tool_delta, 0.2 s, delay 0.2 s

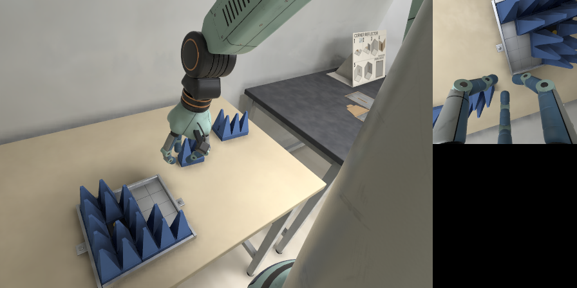R -38 393 398, -17 99 0, -97 -17 19, 30, tips 0 -23 146, 20 12 146, -20 12 146. Base. Camera 538, 8 65 75, 99 -13 0

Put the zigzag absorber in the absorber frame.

R414491497499486567501t500500500i500500500m500500500 B500500500
